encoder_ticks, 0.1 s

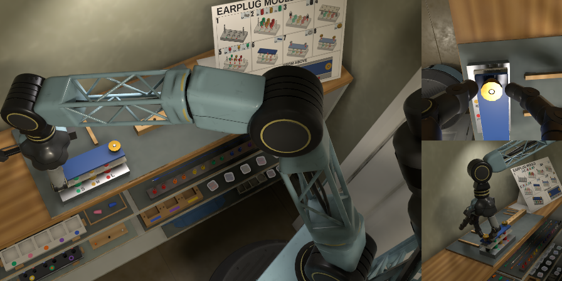R joints -12 27 22 85 -10 70 59, 685 320 109, 0 0 -100, 91 -41 0, 37, tips 0 -31 176, 30 125 157, 0 29 178, -30 124 157. Torso joints 260. Camera 187 508 1108, 25 -44 -86, -74 -66 12
1912,2356,2294,3017,1929,2840,2722,37,0,-31,176,30,125,157,0,29,178,-30,124,157,260

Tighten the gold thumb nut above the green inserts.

1945,2363,2342,3015,1907,2848,2489,37,0,-31,176,30,125,157,0,28,178,-30,124,158,260
